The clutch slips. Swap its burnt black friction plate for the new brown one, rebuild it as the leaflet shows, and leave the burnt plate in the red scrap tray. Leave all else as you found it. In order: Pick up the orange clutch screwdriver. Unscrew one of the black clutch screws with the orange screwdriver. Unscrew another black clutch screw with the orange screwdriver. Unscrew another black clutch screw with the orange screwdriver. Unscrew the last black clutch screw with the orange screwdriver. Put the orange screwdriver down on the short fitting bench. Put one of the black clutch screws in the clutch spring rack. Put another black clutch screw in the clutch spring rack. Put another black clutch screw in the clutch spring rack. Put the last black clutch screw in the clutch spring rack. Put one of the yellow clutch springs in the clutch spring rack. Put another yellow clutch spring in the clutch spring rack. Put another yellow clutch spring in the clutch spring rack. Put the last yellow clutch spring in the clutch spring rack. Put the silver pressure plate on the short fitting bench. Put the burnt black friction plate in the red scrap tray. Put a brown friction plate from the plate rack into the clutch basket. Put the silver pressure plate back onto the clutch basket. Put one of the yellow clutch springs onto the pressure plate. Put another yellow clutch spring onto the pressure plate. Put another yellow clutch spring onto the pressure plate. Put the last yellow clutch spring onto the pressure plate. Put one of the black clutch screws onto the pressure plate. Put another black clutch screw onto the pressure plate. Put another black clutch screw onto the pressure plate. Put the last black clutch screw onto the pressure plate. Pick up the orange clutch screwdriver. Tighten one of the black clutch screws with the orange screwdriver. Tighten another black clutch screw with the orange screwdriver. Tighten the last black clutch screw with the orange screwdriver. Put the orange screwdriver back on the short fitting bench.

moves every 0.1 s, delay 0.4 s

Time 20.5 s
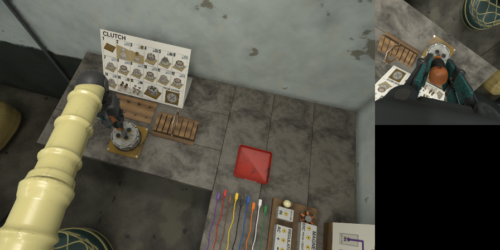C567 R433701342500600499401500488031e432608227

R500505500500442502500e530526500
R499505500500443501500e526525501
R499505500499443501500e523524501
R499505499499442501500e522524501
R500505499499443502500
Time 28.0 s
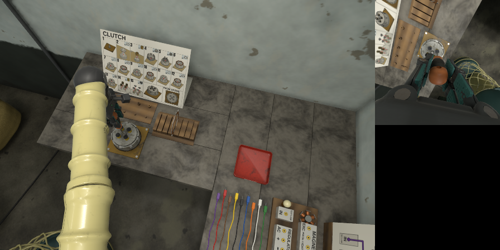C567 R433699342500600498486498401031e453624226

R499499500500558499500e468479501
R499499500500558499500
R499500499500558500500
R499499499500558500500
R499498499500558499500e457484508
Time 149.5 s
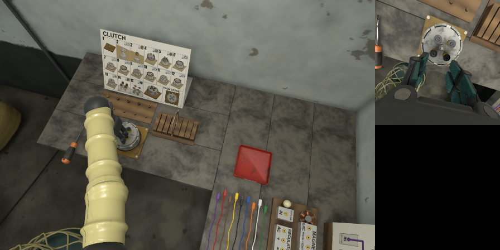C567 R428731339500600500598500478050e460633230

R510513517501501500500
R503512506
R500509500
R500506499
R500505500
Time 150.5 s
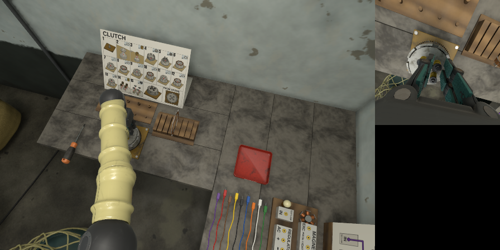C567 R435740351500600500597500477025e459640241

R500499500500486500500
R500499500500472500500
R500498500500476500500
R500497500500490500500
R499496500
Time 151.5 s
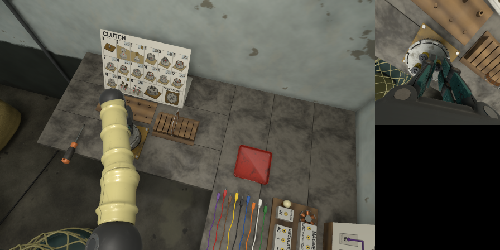C567 R435739351500600500600500507016e461643240

R508482518500507500500e494500510
R515488536500514500500e486505525
R520502549500519500500e481514538
R523514555500520499500e480525545
R524524556501513499500
R523532554
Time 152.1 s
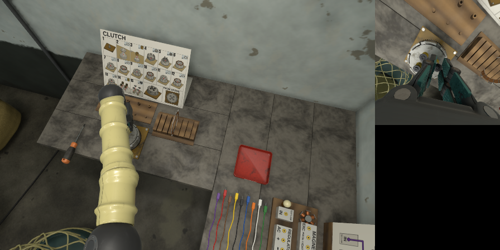C567 R436734352500600500600500505016e460642241

R518537544
R512537530
R507528515
R503518504
R500508500
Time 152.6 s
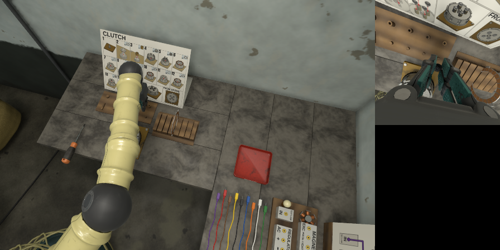C567 R449742382499600499597501477015e450658265

hold
R499500500
hold
hold
R500502500
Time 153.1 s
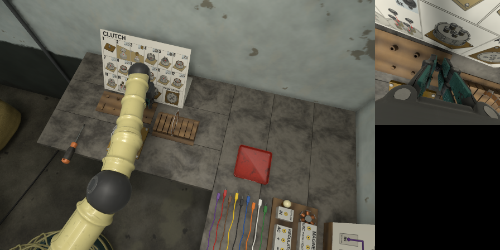C567 R453755390500600500597500478015e447668273

R500504501
R499504501
R499503500
R500504499
R500505499
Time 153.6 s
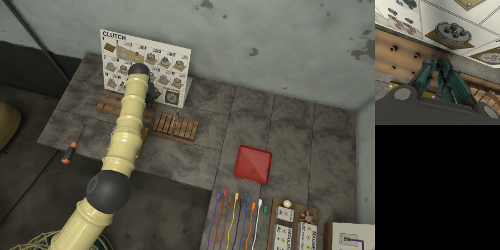C567 R452755390500600500597500478015e447668273

R500504500
hold
hold
hold
R500503500
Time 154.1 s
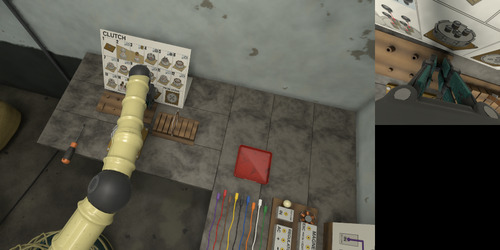C567 R453758390500600500597500478015e447670274

R500506500500500500514
R500505500500500500509
hold
hold
hold
hold
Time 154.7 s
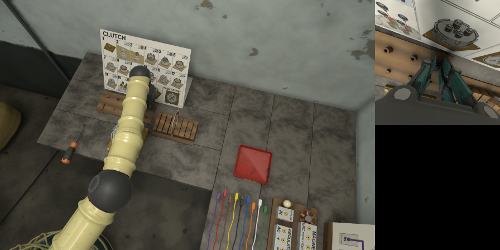C567 R453759390500600500597500478018e447670274

R499491500
R499481499
R495471493
R489466485e505475484
R482465474e509467475
R476467465e511463468
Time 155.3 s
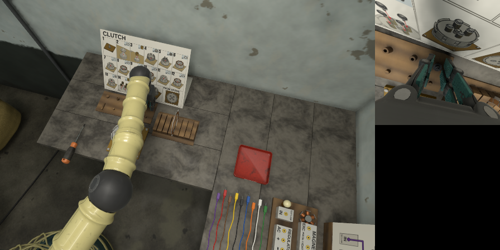C567 R453759390500600500597500478025e447670274

R473469461499500500500e509463467
R472472461e507466468
R470480460e507470468
R468489458
R472499461
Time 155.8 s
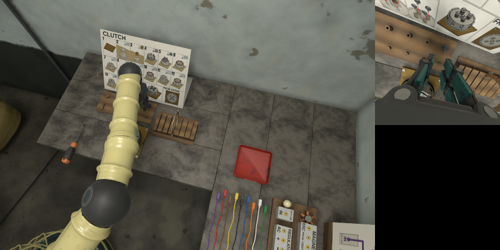C567 R447744382500600501597500478025e450655263

R479507469
R488512481
R496513492
R499510498
R499508499
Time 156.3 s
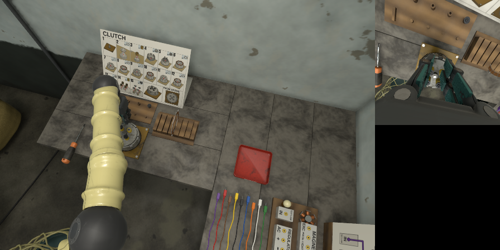C567 R430733359501600501597499478025e453639247

R499505499
R499503499500500500476
R499502499
hold
R500500500
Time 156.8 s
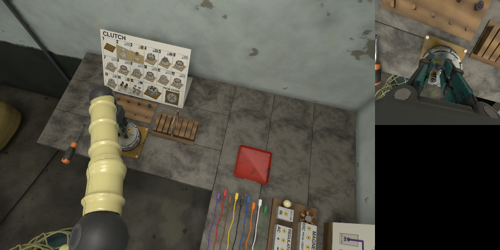C567 R427739354500600500597500477025e454639245

R500500500500497500500
R500500500500484500500
R500500500500472500500
R500499500500478500500
R500497500
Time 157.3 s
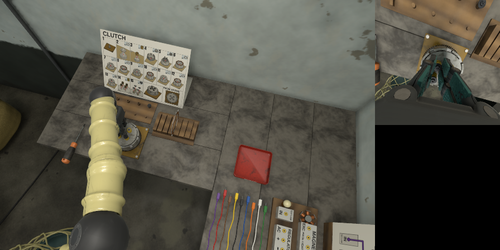C567 R427740353500600500597500477016e455639245

hold
R499498500500500500500
hold
hold
R500491499e502500497
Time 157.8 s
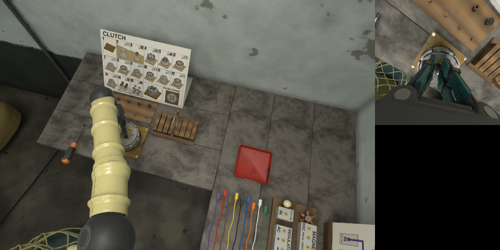C567 R427739353500600500600500507016e457641244

R501484502500501500500
R506483518500508500500
R511489536500515500500
R514503552500519500500
R517515559500519499500
R518527560501512499500
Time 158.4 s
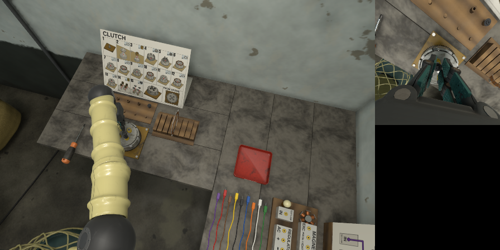C567 R427737353500600500600500507016e458641243

R516535555e483545546
R514541544
R511541533501500499500
R506529518
R501514505
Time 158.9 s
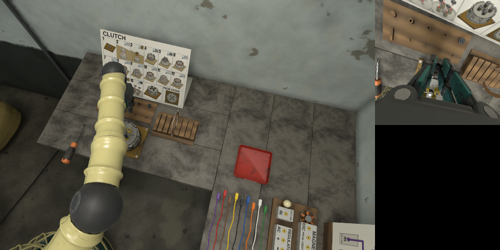C567 R435739380499600499598500478016e446651264

R500505499
R500504499
R500505500
R499504500
R499503500
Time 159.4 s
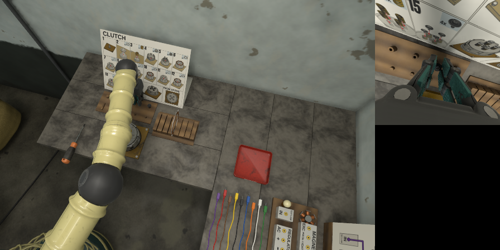C567 R439755394500600499597500477016e441668278

R499504500
hold
hold
hold
R499503499
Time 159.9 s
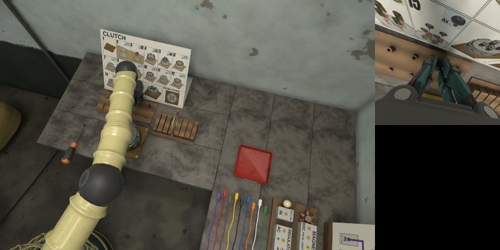C567 R439757394500600500597500478016e441669278

R500507499500500500514
R500505500500500500509
hold
hold
hold
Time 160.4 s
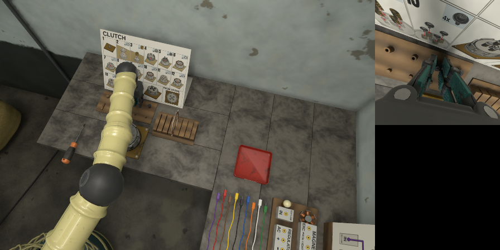C567 R439759394500600500597500478016e441669278

hold
R500491500
R500481498
R497470488
R493465476
R489466462e518462465
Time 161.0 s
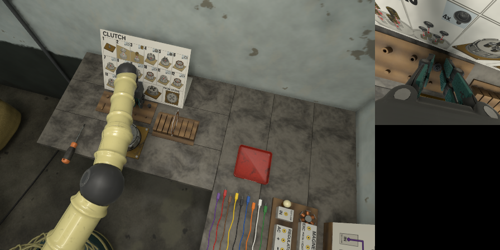C567 R439760394500600500597500478025e441670278

R485469451e521460457
R484472445e520460453
R484473444e517463453
R482478443e515467454
R481486443e514473456
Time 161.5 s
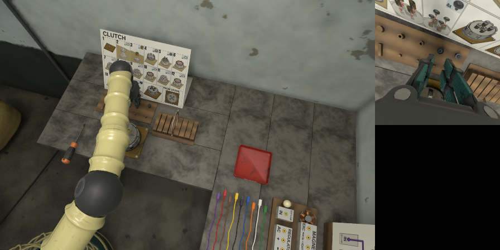C567 R437745384501600500597499478025e445656268

R484497450
R488506460
R493511478
R498512493
R500510500
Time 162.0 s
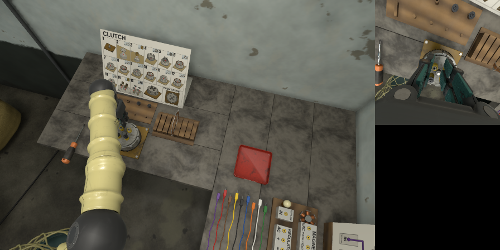C567 R427733354501600501597499478025e454637243

R500508501
R500505500
R500504500500500500475
hold
hold
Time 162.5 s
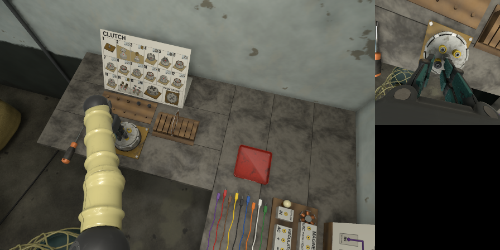C567 R424738344500600500597500478025e457635237

hold
hold
hold
hold
hold
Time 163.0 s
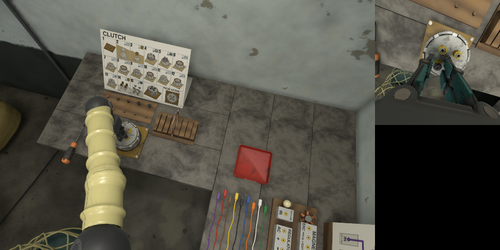C567 R424740344500600500597500478025e457635238

R500500500500497500500
R500500500500484500500
R500500500500472500500
R500498500500478500500
R500497500
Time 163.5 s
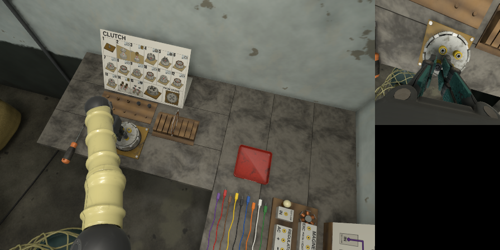C567 R424740344500600500597500478016e457635238

R500497500500499500500
hold
hold
hold
R499492500
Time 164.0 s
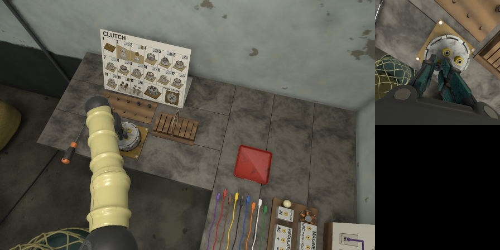C567 R424739344500600500600500507016e460638237

R499485503500501500500
R500483518500506500500e492499510
R500488536500513500500e484503526
R499499551500519500500e475507540
R498509557500520499500e471514547
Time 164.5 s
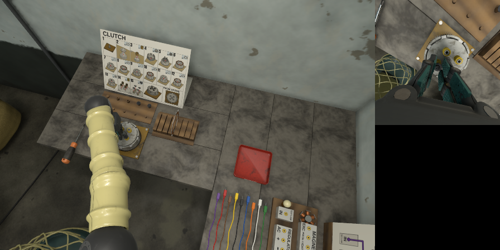C567 R425739344500600500600500507016e460638237

R500517558501513499500
R502523559
R504527559501501500500
R503528558
R502531546
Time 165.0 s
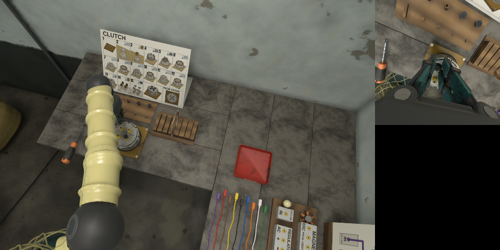C567 R424734361499600499599500486016e450641252

R501532531
R501523515
R500512505
R500506500
R500505500
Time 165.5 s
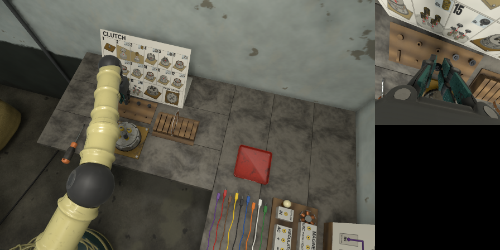C567 R426748393499600498597500478016e436661278

R500504501
R499503500
R499503500
R500505500
hold
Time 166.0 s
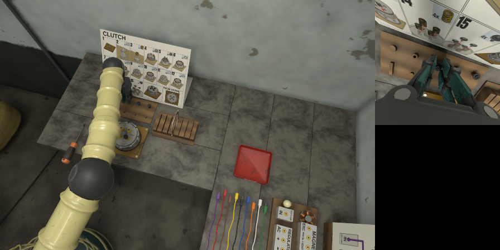C567 R426756398500600500597500478016e434667282

hold
hold
hold
hold
R500503500
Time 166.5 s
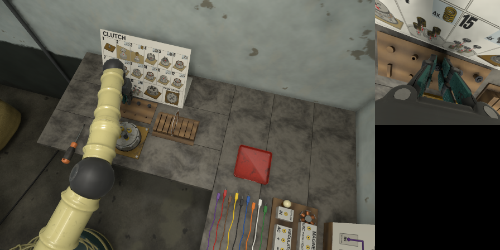C567 R426758398500600500597500478016e434668282

R500506500500500499514
R500506500500500500509
R500502500500500500500
hold
hold
hold
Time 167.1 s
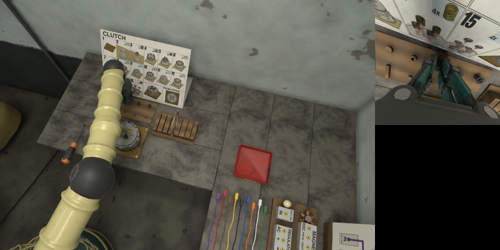C567 R426760398500600500597500478016e434669283

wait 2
R500492500
R499482498e503492495
R501470487e510480485
R504463472e517467473
R507464456e525460460
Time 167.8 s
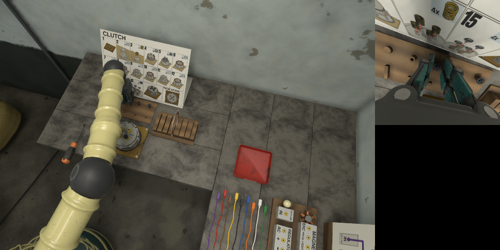C567 R426760398500600500597500478025e434669283

R508470445e530459452
R508473441e530462448
R508473440
R507478438
R506486436
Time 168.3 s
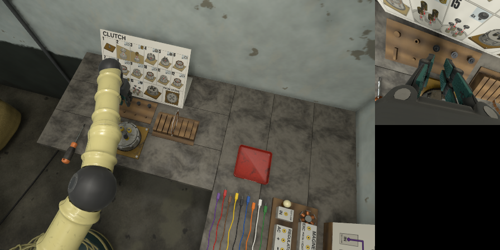C567 R427745387501600500597500478025e441656271

R505497442
R505506454
R504512474e513501482
R502512492e507506497
R501511500
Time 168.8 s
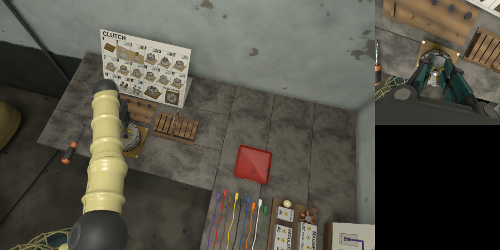C567 R431734358501600501598500478025e455637242

R500508501
R500505500
R500504500500500500475
hold
hold
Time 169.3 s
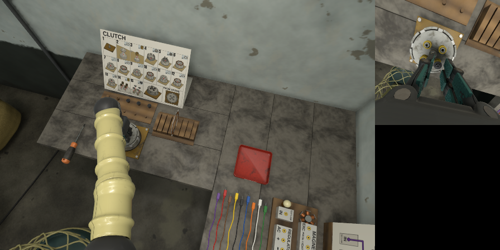C567 R433738342500600500597500478025e461637233

hold
R500500500500497500500
R500500500500484500500
R500499500500472500500
R500498500500479500500
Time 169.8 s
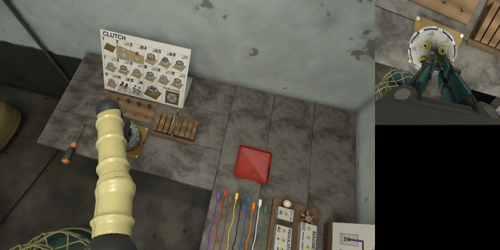C567 R433740342500600500597500478016e461637234

R500497500500492500500
R499497500
hold
R500500500500500500500
R500500500
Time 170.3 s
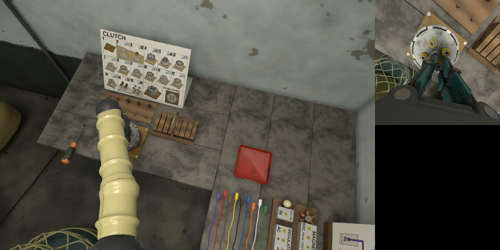C567 R433740342500600500600500506016e464640233

hold
hold
R499492500
R498484503500501500500
R493482517500505500500
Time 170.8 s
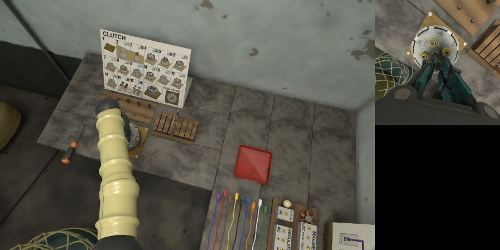C567 R433739342500600500600500507016e464640233

R488487533500511500500
R483497545500518499500e473501539
R481504550500521499500
R481511552501514500500
R481517552501506500500
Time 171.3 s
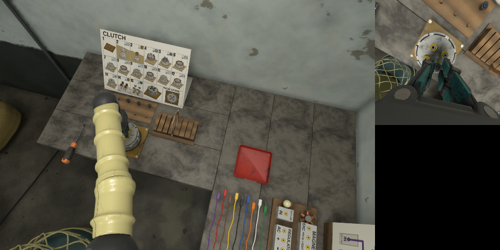C567 R431733346500600500600500501016e462638234

R481521554
R481522555
R480522556
R479522553
R483526542
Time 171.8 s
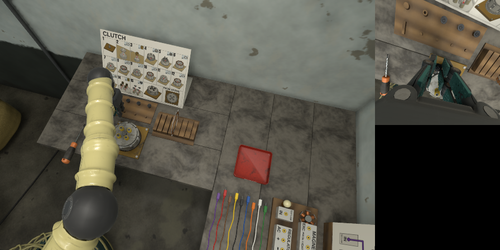C567 R423737371500600499597500478016e446644259

R490528527
R497521513
R500511504
R500506499
R500504499
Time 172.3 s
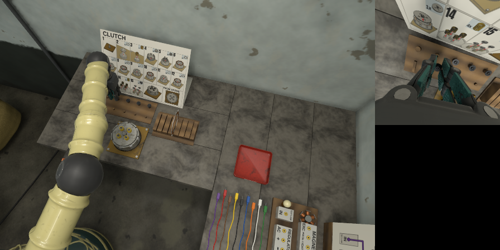C567 R412751400500600499597500477016e428662283

R501503500e504504499
R501502500
R500503499
R500504499
R500503500
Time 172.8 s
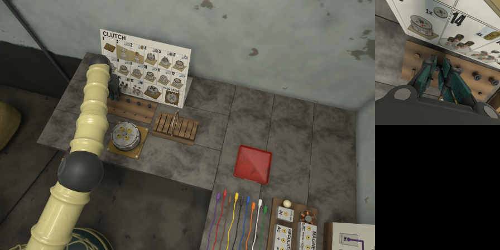C567 R412756402500600500597500478016e426667286

hold
hold
hold
R500503500
R500506500500500500514
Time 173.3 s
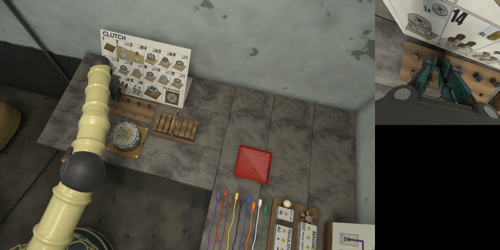C567 R412758402500600500597500478016e427668287

R500506500500500500509
hold
hold
hold
hold
R500491499
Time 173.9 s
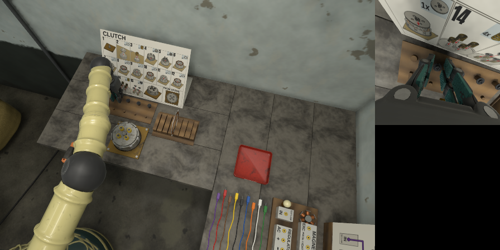C567 R412760402500600500597500478025e427669287

R501482497500500500503
R504472488500500500503
R507468477500500500503
R512470463500500500496
R516477453
R518482448e535469455
